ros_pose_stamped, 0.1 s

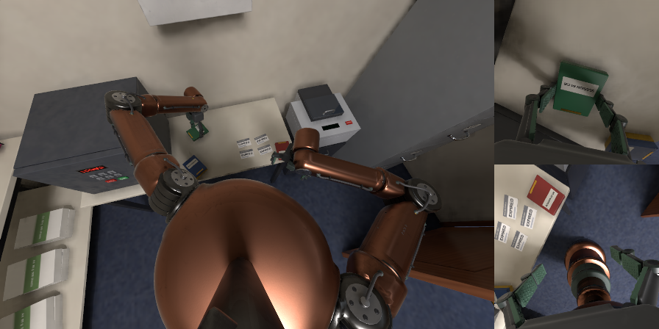R 400 0 223, 0 0 -100, 0 -100 0, 138. L 428 623 22, -23 8 -97, -33 -94 0, 89. Camera 84 29 952, 31 19 -93, 52 -86 0
right_pose: {position: {x: 0.4004, y: 0.0000, z: 0.2231}, orientation: {x: 1.000, y: 0.000, z: 0.000, w: 0.000}}
right_gripper: {position: 0.1380}
left_pose: {position: {x: 0.4278, y: 0.6227, z: 0.0223}, orientation: {x: -0.978, y: 0.168, z: 0.120, w: 0.019}}
left_gripper: {position: 0.0890}

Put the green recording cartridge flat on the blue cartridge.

right_pose: {position: {x: 0.4006, y: 0.0000, z: 0.2231}, orientation: {x: 1.000, y: 0.000, z: 0.000, w: 0.000}}
left_pose: {position: {x: 0.4273, y: 0.6239, z: 0.0527}, orientation: {x: -0.978, y: 0.167, z: 0.120, w: 0.020}}
left_gripper: {position: 0.0796}
